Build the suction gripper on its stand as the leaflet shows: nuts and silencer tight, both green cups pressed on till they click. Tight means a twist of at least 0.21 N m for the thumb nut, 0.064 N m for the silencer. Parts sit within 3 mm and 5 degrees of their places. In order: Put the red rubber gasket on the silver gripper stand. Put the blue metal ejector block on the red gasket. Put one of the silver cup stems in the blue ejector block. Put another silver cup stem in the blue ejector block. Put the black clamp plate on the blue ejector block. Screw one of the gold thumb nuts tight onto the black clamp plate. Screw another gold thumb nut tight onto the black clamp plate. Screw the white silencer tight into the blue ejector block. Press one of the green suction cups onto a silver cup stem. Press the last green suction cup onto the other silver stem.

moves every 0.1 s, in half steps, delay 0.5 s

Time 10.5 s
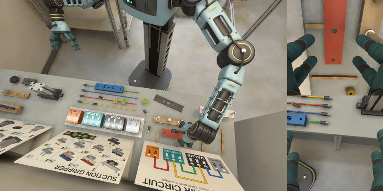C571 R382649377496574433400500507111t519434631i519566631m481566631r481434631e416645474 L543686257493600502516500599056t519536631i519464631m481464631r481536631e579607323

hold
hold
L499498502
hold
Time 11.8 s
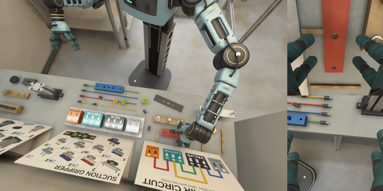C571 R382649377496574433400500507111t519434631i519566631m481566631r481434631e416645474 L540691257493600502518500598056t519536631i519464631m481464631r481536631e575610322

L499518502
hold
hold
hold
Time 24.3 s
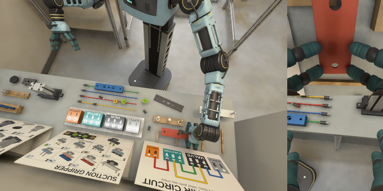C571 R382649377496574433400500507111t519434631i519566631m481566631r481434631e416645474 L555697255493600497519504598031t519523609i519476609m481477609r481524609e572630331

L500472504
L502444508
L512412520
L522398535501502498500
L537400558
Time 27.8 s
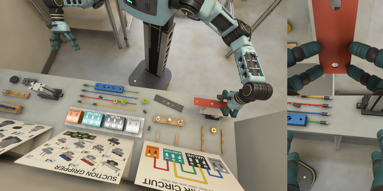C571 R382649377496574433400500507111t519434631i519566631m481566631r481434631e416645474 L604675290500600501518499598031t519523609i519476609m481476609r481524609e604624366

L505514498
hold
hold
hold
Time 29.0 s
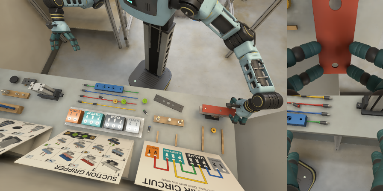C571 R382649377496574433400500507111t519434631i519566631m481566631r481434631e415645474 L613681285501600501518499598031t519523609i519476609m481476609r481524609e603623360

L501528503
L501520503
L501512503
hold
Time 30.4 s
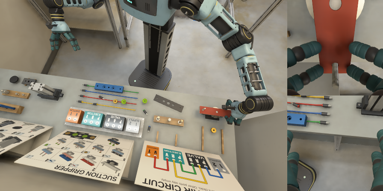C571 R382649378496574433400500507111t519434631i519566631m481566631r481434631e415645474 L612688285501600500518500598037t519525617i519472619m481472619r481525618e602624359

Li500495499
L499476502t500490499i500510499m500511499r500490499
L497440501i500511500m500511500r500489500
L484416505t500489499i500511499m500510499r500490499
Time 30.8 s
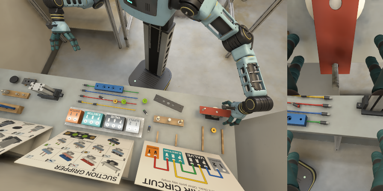C571 R382649377496574433400500507111t519434631i519566631m481566631r481434631e415645473 L613690285500600501518499598108t519564631i519439632m481439632r481561632e602624359

L458418514t500489499i500510499m500509499r500491499
L426440524t500488500i500511499m500510499r500490499
L395464534t500487500i500512500m500511500r500489500
L373482541t500489500i500513500m500512500r500488500
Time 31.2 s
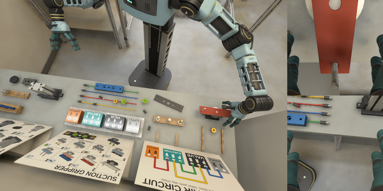C571 R382649377496574433400500507111t519434631i519566631m481566631r481434631e415645474 L613687285501600501518499598098t519557631i519443632m481443632r481558632e603623360

L361488543t500495500i500506500m500511500r500489500
L357492546t500496500i500505500m500505500r500495500e493516510
L357496546i500503500m500504500r500496500e491512500
L357500546t500496500i500506500m500504500r500496500
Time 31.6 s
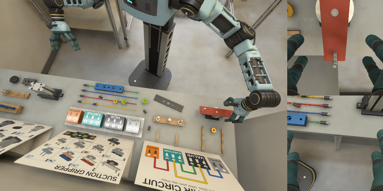C571 R382649377496574433400500507111t519434631i519566631m481566631r481434631e415645474 L605676287501600500518500598077t519545631i519453631m481452631r481549631e604624364

L357506546t500499500i500501500m500501500r500499500
L357510546i500501500m500501500r500499500
L357512546
L358514544
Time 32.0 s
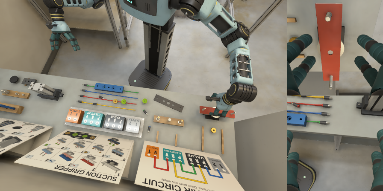C571 R382649377496574433400500507111t519434631i519566631m481566631r481434631e415645474 L580674294502600500518500598059t519537631i519462631m481462631r481538631e603627366

L360514545
L358514544e457512436
L358514544e448514431
L360514545e432528436
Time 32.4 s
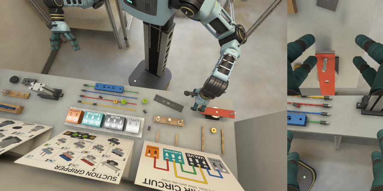C571 R382649377496574433400500507111t519434631i519566631m481566631r481434631e416645474 L556675301502600500518500598055t519536631i519464631m481464631r481536631e600629362

L360514545e419534440
L360514545e403546452
L358512544e393540454
L358512544e387538462
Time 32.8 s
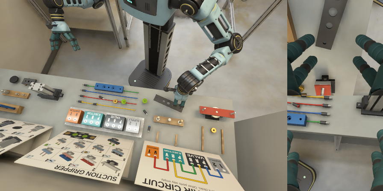C571 R382649377496574433400500507111t519434631i519566631m481566631r481434631e416645474 L535677307502600500518500598055t519536631i519464631m481464631r481536631e593631352

L356512543e379536471
L358514544
L358514544
L358514544
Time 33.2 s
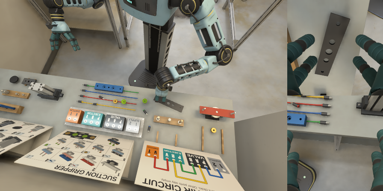C571 R382649377496574433400500507111t519434631i519566631m481566631r481434631e416645474 L511680314501600500518500598055t519536631i519464631m481464631r481536631e578638343

L358512544
L356512543
L358512544
L358514544
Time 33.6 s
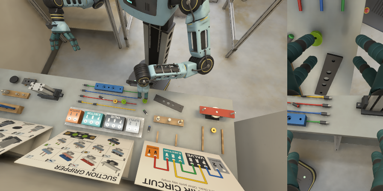C571 R382649377496574433400500507111t519434631i519566631m481566631r481434631e416645474 L487682321501600501518499598055t519536631i519464631m481464631r481536631e557644339

L359514542496500503500
L373510538
L397508531
L431504522
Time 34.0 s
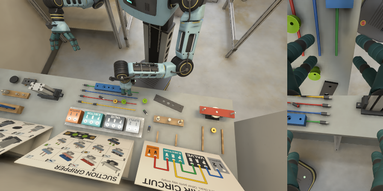C571 R382649378496574433400500507111t519434631i519566631m481566631r481434631e416645474 L460685329501600501518499598055t519536631i519464631m481464631r481536631e534646341

hold
hold
hold
hold
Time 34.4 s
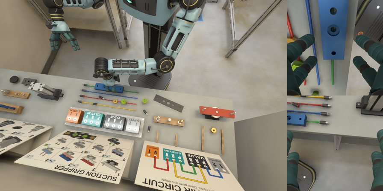C571 R382649378496574433400500507111t519434631i519566631m481566631r481434631e416645474 L440687335502600500518499598055t519536631i519464631m481464631r481536631e514640346

hold
hold
hold
hold
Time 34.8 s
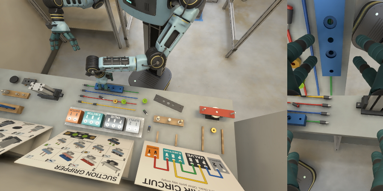C571 R382649378496574433400500507111t519434631i519566631m481566631r481434631e416645474 L434688337500600500518500598055t519536631i519464631m481464631r481536631e510639347

L504500500
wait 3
L501516494
L499532488
L500542487502498501500
L500542491
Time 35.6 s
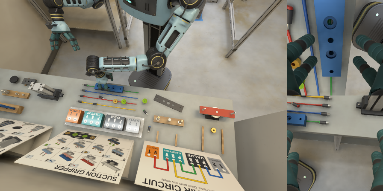C571 R382649378496574433400500507111t519434631i519566631m481566631r481434631e416645474 L434688337500600500518500598055t519536631i519464631m481464631r481536631e510639347

L502540496
L503536499
L503524499
hold
hold
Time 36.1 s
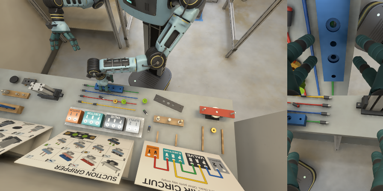C571 R382649378496574433400500507111t519434631i519566631m481566631r481434631e416645474 L433694335500600500517499598055t519536631i519464631m481464631r481536631e509639348

L504500502
hold
hold
Lt500488500i500512500m500512500r500488500
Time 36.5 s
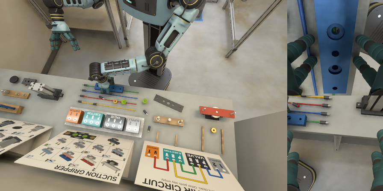C571 R382649378496574433400500507111t519434631i519566631m481566631r481434631e416645474 L433699335500600501517499598055t519536631i519464631m481464631r481536631e509639349

hold
Lt500489500i500512500m500512500r500488500
L503500499t500496499i500508498m500508498r500492498
Lt500486495i500524492m500523492r500478492
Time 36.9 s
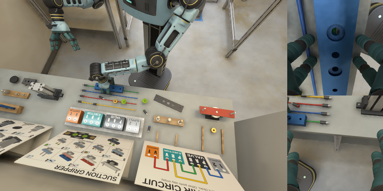C571 R382649378496574433400500507111t519434631i519566631m481566631r481434631e416645474 L433699335500600500517500598055t519536631i519464631m481464631r481536631e509639349

Lt500476490i500537483m500537483r500464483
Lt500475490i500538482m500537483r500463482
Lt500475490i500538482m500537482r500463482
hold
hold
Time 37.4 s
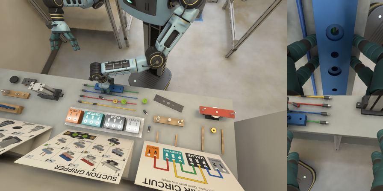C571 R382649378496574433400500507111t519434631i519566631m481566631r481434631e416645474 L433699335500600500517500598039t519527631i519472631m481472631r481527631e509639349

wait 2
L504488502
L504476502
L502462501e500490487
L502452501
L502450501
L502454501
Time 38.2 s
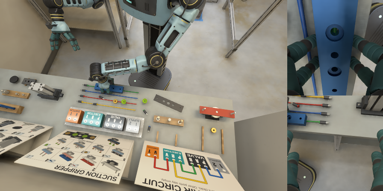C571 R382649378496574433400500507111t519434631i519566631m481566631r481434631e416645474 L433699335500600500517500598037t519526630i519473631m481473631r481526631e509639349

L502470501
hold
hold
hold
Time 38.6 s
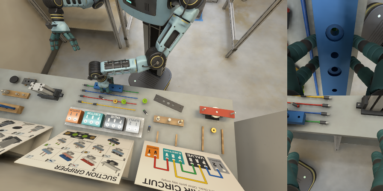C571 R382649378496574433400500507111t519434631i519566631m481566631r481434631e416645474 L433692335500600500517500598037t519526630i519473631m481473631r481526631e510638347

L530492496
L560486489
L601482482
L630478474
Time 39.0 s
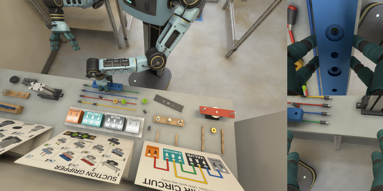C571 R382649378496574433400500507111t519434631i519566631m481566631r481434631e416645474 L433689335500600500517500599037t519526630i519473631m481473631r481526631e510638346

L647476472
L652474471
L652474471e635508477
L653474469e642484468
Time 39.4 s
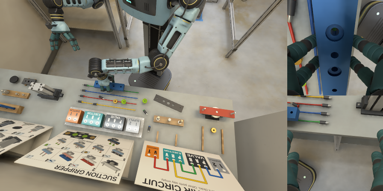C571 R382649378496574433400500506111t519434631i519566631m481566631r481434631e416645474 L441687333499600500517500599037t519526630i519473631m481473631r481526631e517641344

L656476468e650456458
L656474468e653438464
L655474470e651432481
L653474469e646424499
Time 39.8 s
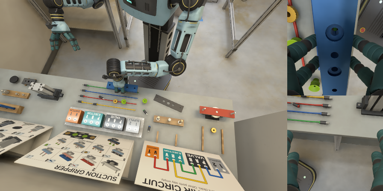C571 R382649378496574433400500506111t519434631i519566631m481566631r481434631e416645474 L468683328498600500517500599037t519526630i519473631m481473631r481526631e540646341

L646474456
L642474443
L643474432
L647472434
